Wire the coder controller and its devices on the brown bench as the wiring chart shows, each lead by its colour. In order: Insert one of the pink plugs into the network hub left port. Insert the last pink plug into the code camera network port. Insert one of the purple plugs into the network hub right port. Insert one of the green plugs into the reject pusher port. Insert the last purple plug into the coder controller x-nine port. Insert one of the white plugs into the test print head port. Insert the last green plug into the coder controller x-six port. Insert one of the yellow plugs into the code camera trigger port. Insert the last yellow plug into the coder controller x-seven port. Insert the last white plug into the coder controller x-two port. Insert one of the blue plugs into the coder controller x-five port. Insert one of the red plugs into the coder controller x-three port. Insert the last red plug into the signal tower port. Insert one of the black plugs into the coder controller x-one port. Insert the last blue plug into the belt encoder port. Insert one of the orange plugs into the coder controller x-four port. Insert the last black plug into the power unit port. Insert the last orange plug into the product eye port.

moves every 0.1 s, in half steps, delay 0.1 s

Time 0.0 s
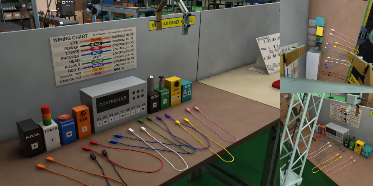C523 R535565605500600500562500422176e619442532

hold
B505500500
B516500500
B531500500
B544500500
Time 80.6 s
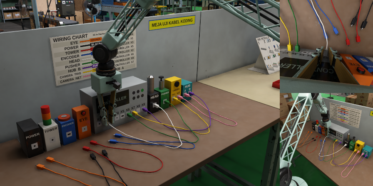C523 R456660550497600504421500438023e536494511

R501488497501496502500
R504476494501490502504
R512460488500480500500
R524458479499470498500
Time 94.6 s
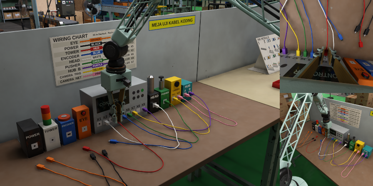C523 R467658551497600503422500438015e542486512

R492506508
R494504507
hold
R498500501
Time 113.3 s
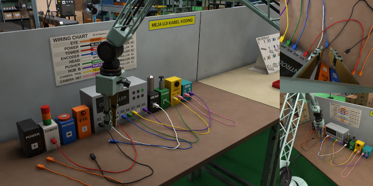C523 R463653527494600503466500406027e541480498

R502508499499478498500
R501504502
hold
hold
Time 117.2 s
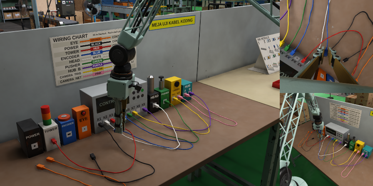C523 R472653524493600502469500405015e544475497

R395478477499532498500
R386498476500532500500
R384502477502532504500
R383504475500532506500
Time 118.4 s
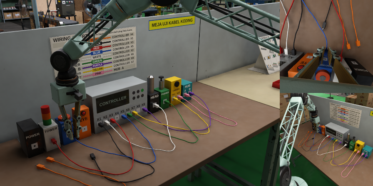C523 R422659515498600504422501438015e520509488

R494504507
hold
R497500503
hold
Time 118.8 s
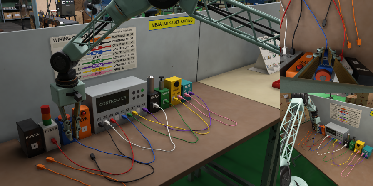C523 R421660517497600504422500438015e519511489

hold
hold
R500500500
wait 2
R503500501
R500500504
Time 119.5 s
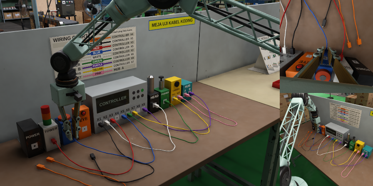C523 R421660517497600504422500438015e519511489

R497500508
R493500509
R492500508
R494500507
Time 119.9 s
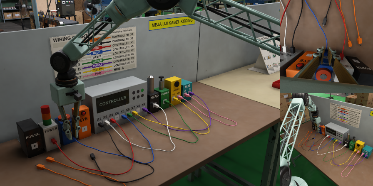C523 R420660518497600504422500438015e519512490

R495500509
R493500509
R490500513
R490500513
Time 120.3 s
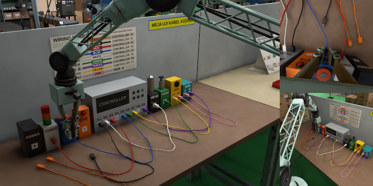C523 R419660519498600503422500438015e518513491

R488500514
hold
hold
hold
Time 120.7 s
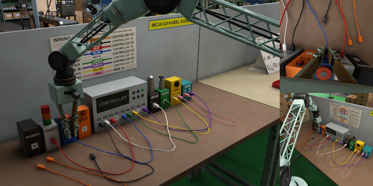C523 R419660520498600503422500438015e518515492

R497500503
R500500500502500504515
R500500500501500502508
hold
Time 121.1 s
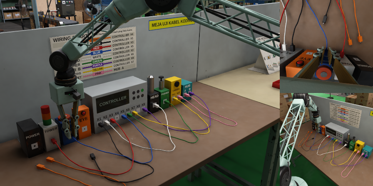C523 R419660520497600503422499438015e518514491

R501500502502500499500
R502498499
R502482495500496500500
R500462489500492500504
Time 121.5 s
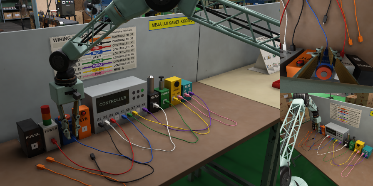C523 R419659520497600504422500438023e519514491

R483454466500484500500
R464464439500474500500
R449486420502470499500
R443498411502470499500
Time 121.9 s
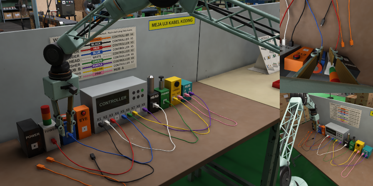C523 R414651511496600503432500427027e519510487

R442506414500470500500
R447510425498470501500
R462516446498470501500
R479520470499472503500
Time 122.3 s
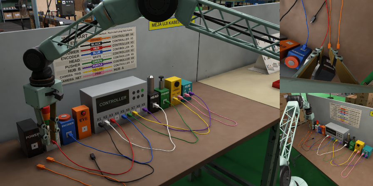C523 R402652494496600503449501414027e513519476

R493518488499482503500
R498508496
R500504500
R500502500498500501500
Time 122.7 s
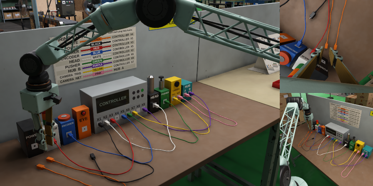C523 R401655492496600503459501409027e511523474

R500500500
hold
R502504499
R509522496
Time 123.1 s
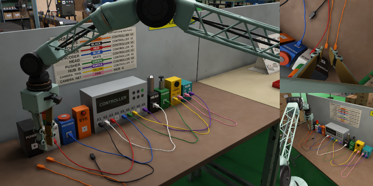C523 R401655492496600502459500409027e512523475

R518544492
R518558492
R515560494
R507550497
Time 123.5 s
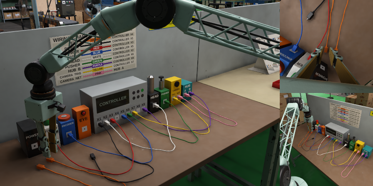C523 R404665491496600502459500409027e511524474

R504532498
R500512500
hold
R500500500500500500473
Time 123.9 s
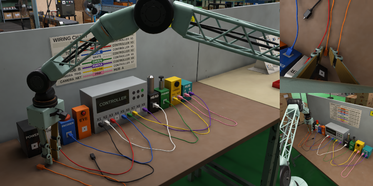C523 R405671490496600502459500409027e510527474

hold
hold
hold
hold
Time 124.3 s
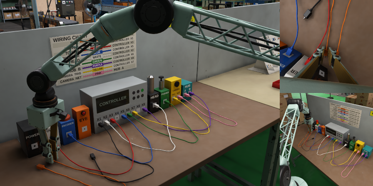C523 R405671490496600502459500409015e510527474

hold
R500480500
R501454502
R502422504500502500500
R507408506500504500500
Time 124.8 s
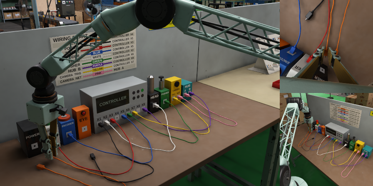C523 R405664490495600502459500409015e511524474

R524410520499508498500
R544422538499512498500
R563452556498514496500
R576476568498514496500
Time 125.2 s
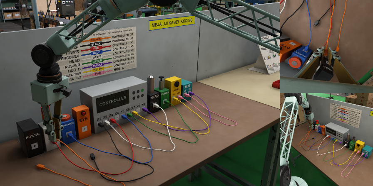C523 R411646496494600503453499412015e518508476

R581496574498514496500
R581498574500514496500
R580500573500514496500
R582500572500514496500
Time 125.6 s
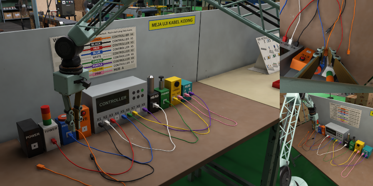C523 R428645512494600502444499417015e527495485

R580498573501514497500
R580500573501514497500
R580500573500514496500
R580500573500514496500
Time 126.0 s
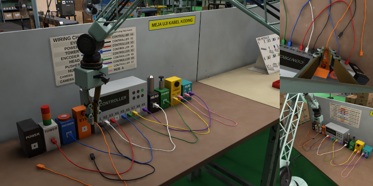C523 R445645527494600503436498424015e535486494

R580498573500514496500
R580502573503516497500
R580506571503516497500
R576514568501514497500
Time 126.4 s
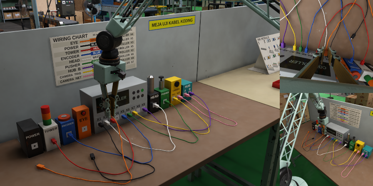C523 R463645542495600503427499431015e544479504

R559538558501512497500
R540556544500510496500
R517558525501506497500
R505548511
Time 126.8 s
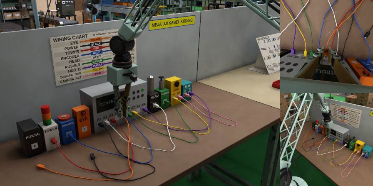C523 R474654554497600503422499437015e547480513

R496530506
R490518508
R491506510
R494502507
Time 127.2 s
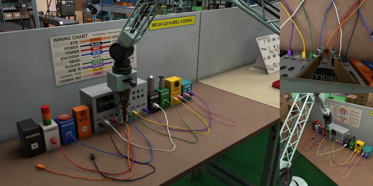C523 R473660556497600504422500438015e544486516

R497502503
hold
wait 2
R500498500
R503498501
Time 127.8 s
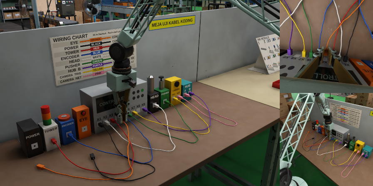C523 R473660556497600504422500438015e544486516

R502498504
R496500506
R494500507
R492500508
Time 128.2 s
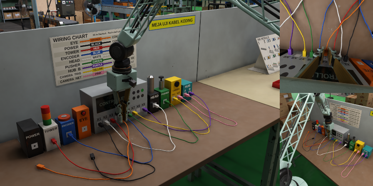C523 R473660557496600504422500438015e544486517

R493500509
R495500509
R493500509
R493500509
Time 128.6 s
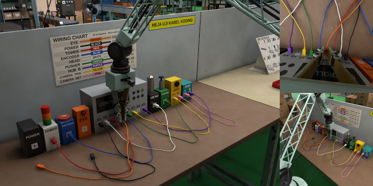C523 R471660558497600503422500438015e544488518

R491500510503500501500
R491498510
R490500513
R488500514
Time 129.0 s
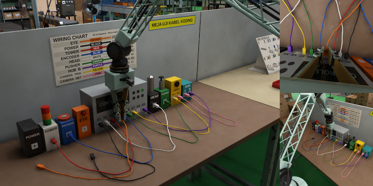C523 R470660560498600503422500438015e543489518

R492500512
hold
hold
hold
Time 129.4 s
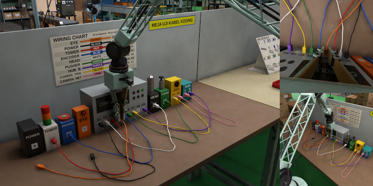C523 R470660560498600503422500438015e543490519

R497500503
R500500500503500501515
R500498500503500501508
hold
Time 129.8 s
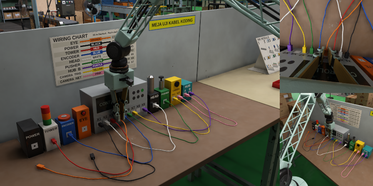C523 R470660560497600504422500438015e543489518

hold
R502498499
R503482497
R502462488500502500504
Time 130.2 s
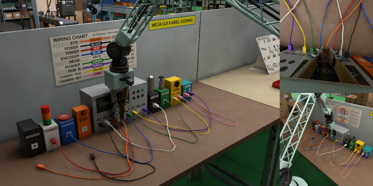C523 R470659560497600504422500438023e543489518

R490456461500504500500
R478464431500508500500
R467482410503510501500
R462496403504512500500
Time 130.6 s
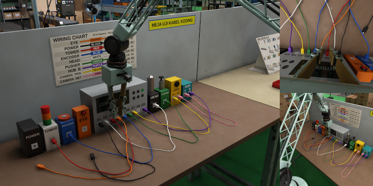C523 R467651550496600505419500441027e545482512

R456502401503512501500
R456500401503510501500
R459500402501510502500
R459502402501510502500
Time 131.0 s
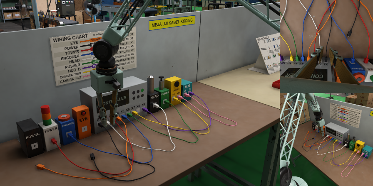C523 R458651529496600509414501448027e539481497

R459502402501510502500
R459500402502510504500
R461502406502510504500
R466506414501512502500
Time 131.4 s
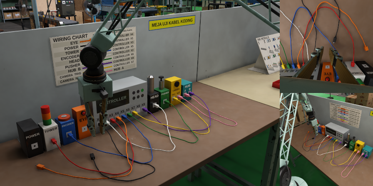C523 R449651508495599511411501455027e534482483

R477514440501512502500
R487520469501510502500
R496516491
R499508498
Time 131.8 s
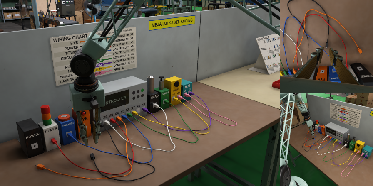C523 R445654497496599513407501463027e530486473

hold
R500502500
hold
hold
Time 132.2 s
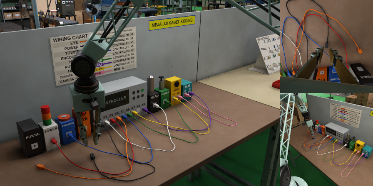C523 R445655497495599513407500463027e530486474

R504522490
R507544482500502500500
R507562480
R505562485
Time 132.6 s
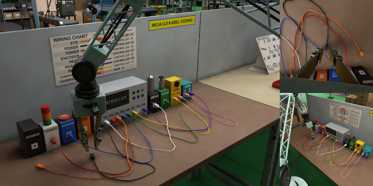C523 R446659495495599513407500463027e528488473

R503548492501500502500
R501532497
R500512500
R500504500
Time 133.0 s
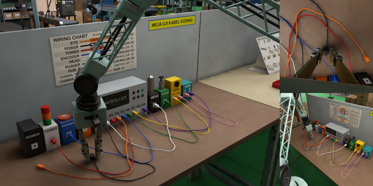C523 R446670493495599513407500464027e524495472

hold
R500500500500500500473
R500500500
hold
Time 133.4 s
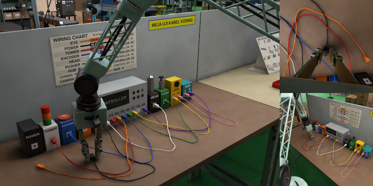C523 R446670493495599513407500464022e524495472

hold
hold
hold
R500478500
R500452500
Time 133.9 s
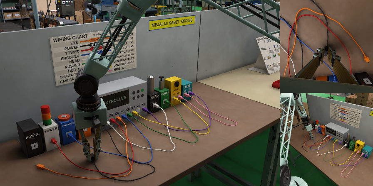C523 R446670493495599513407500464015e524495472

R496420500500496500500
R485406500499492498500
R458410498499490498500
R428430493499488498500
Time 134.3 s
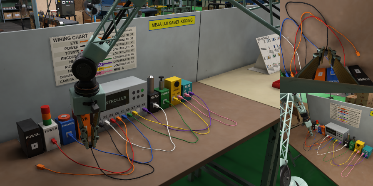C523 R444653493494599513408499460015e530485471

R401464492499486498500
R390488492500486500500
R384500492501486502500
R384504492502486506500
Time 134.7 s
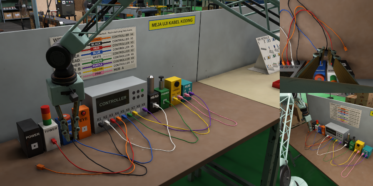C523 R424646492496599511413502451015e525492470

R384508492500486506500
R388516493500486506500
R404534495500486506500
R423554498501488508500
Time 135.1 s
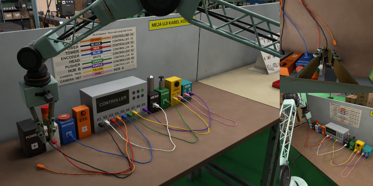C523 R401647490496599511418503443015e514514469

R453560502501490508500
R478554505
R490534508
R491518510
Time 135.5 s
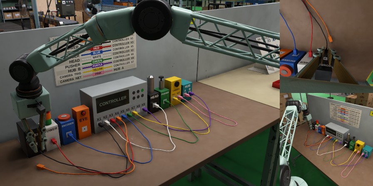C523 R392658490493599511421501438015e508531469

R493508509
R494504507
hold
R498502501
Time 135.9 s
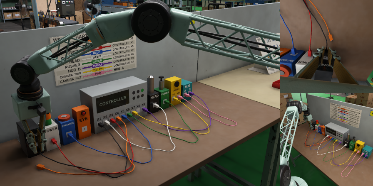C523 R391660492492599511421500438015e508533470

hold
hold
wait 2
R497500503
R496500506
